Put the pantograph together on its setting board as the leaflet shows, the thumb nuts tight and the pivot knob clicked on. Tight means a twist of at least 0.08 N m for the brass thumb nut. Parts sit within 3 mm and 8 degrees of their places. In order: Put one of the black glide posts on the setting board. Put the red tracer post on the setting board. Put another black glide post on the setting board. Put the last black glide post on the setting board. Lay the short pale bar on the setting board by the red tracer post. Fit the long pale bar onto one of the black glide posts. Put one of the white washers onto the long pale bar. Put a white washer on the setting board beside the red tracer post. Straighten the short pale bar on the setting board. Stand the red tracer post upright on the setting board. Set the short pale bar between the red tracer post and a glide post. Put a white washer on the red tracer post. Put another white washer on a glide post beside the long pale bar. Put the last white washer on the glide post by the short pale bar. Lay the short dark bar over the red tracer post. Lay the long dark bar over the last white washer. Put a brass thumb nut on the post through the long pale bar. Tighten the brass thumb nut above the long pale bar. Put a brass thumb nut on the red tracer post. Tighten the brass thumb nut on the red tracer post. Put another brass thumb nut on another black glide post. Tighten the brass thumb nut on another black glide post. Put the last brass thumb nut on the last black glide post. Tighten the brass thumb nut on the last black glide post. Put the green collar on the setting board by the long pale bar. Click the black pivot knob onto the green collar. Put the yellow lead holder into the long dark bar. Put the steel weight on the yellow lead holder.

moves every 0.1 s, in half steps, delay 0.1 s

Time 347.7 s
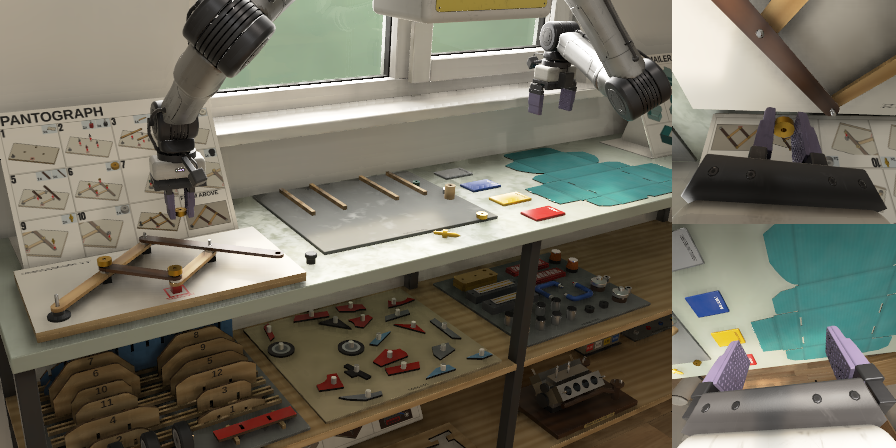C522 R638606706501600502585498552094e657574628 L424628572501600500409501457023e466538518

L445512476500486502500
L466508486498492500500
L487506493498496500500
hold
hold
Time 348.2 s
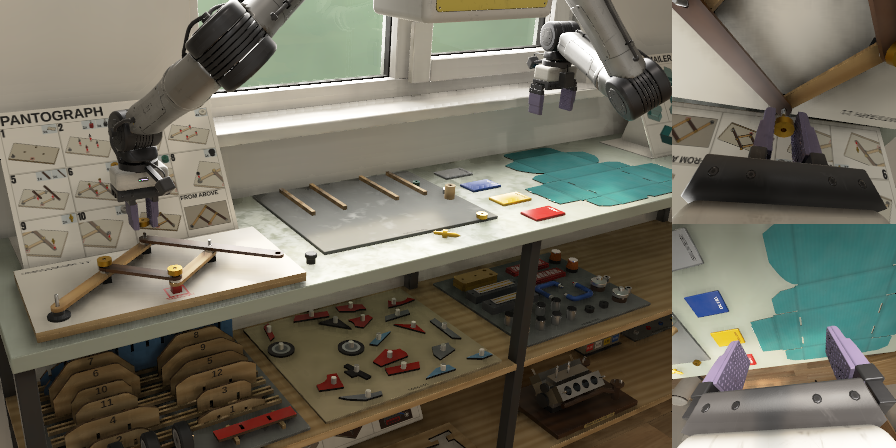C522 R638606707501600502585498552094e657574628 L413630568501600500414500449023e464540520

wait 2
L502502498
L504504496
L506506495
L504506498
L502508502
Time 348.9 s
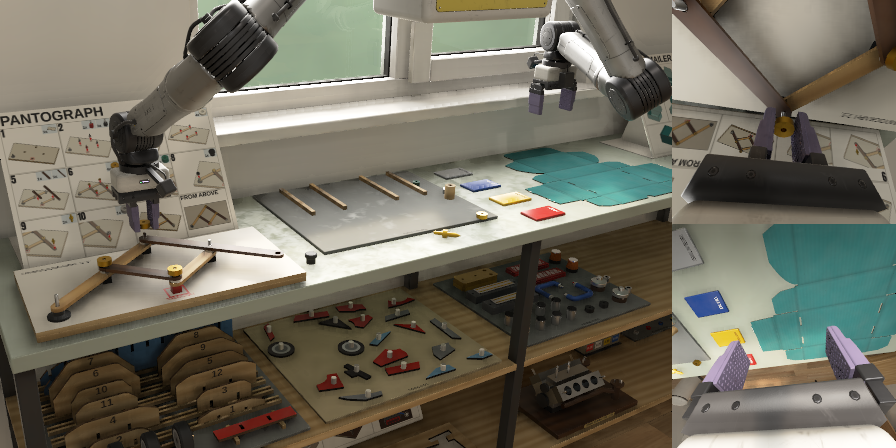C522 R638606707501600502585498552094e657574628 L414631567501600500414500449023e465540520

L498510504
L496510504
L496508504
L498508502
L500508500
